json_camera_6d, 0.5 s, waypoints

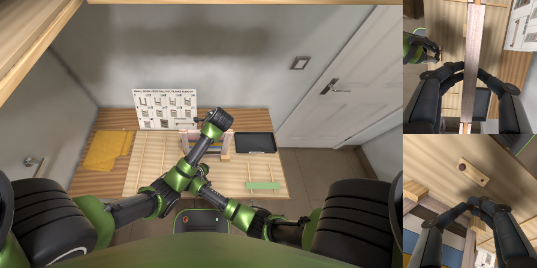R 1 224 924, 3 32 95, -78 60 -18, 2, tips 0 -13 144, 12 5 145, -12 7 146. L 25 -6 825, -20 48 85, 1 -87 50, 17, tips 0 18 145, 12 -16 146, -12 -16 146. Base. Head 0 60. Camera 1042, 0 -49 -87
{"right": {"position": [0.001, 0.224, 0.924], "rotation": [0.624, 0.733, -0.270, -0.780, 0.599, -0.178], "gripper": 0.002, "thumb": [0.000, -0.013, 0.144], "index": [0.012, 0.005, 0.145], "middle": [-0.012, 0.007, 0.146]}, "left": {"position": [0.025, -0.006, 0.825], "rotation": [-0.979, -0.106, -0.174, 0.006, -0.868, 0.496], "gripper": 0.017, "thumb": [0.000, 0.018, 0.145], "index": [0.012, -0.016, 0.146], "middle": [-0.012, -0.016, 0.146]}, "base": [0.000, 0.000, 0.000], "head": [0.000, 1.052]}

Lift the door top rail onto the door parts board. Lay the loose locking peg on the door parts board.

{"right": {"position": [-0.003, 0.268, 0.950], "rotation": [0.497, 0.754, -0.429, -0.865, 0.395, -0.308], "gripper": 0.000, "thumb": [0.000, 0.005, 0.135], "index": [0.012, -0.010, 0.138], "middle": [-0.012, -0.011, 0.137]}, "left": {"position": [0.024, -0.006, 0.825], "rotation": [-0.979, -0.107, -0.175, 0.006, -0.868, 0.496], "gripper": 0.002, "thumb": [0.000, 0.009, 0.142], "index": [0.012, -0.007, 0.142], "middle": [-0.012, -0.008, 0.143]}, "base": [0.000, 0.000, 0.000], "head": [0.001, 1.052]}
